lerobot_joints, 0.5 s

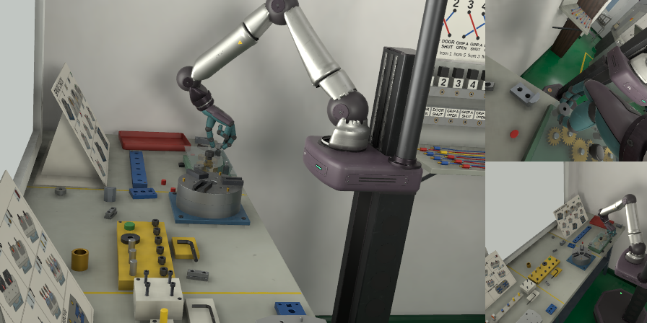R joints 44 45 15 91 153 -82 -14, 357 -276 71, -1 0 -100, -100 5 1, 20, tips 15 29 124, 24 64 126, 6 64 125, -10 43 56, -22 42 50. Torso joints 705. Base. Camera 806 1627 631, -26 -92 -30, -97 23 11
{"j1.pos": 43.7, "j2.pos": 44.5, "j3.pos": 15.3, "j4.pos": 91.2, "j5.pos": 153.3, "j6.pos": -82.3, "j7.pos": -13.8, "grip.pos": 21, "thumb_x.pos": 14.8, "thumb_y.pos": 29.0, "thumb_z.pos": 124.0, "index_x.pos": 24.5, "index_y.pos": 64.0, "index_z.pos": 125.7, "middle_x.pos": 5.6, "middle_y.pos": 64.3, "middle_z.pos": 125.2, "ring_x.pos": -9.9, "ring_y.pos": 43.2, "ring_z.pos": 55.8, "little_x.pos": -22.0, "little_y.pos": 42.0, "little_z.pos": 50.4, "t1.pos": 704.7, "forward.pos": 0.0, "left.pos": 0.0, "turn_left.pos": 0.0}

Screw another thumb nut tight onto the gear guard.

{"j1.pos": 43.9, "j2.pos": 44.5, "j3.pos": 15.6, "j4.pos": 91.0, "j5.pos": 153.4, "j6.pos": -82.5, "j7.pos": -13.7, "grip.pos": 42, "thumb_x.pos": 14.7, "thumb_y.pos": 15.5, "thumb_z.pos": 124.1, "index_x.pos": 24.9, "index_y.pos": 78.4, "index_z.pos": 125.0, "middle_x.pos": 5.4, "middle_y.pos": 77.5, "middle_z.pos": 124.5, "ring_x.pos": -9.9, "ring_y.pos": 41.2, "ring_z.pos": 58.8, "little_x.pos": -22.0, "little_y.pos": 40.0, "little_z.pos": 54.4, "t1.pos": 704.8, "forward.pos": 0.1, "left.pos": 0.0, "turn_left.pos": 0.0}
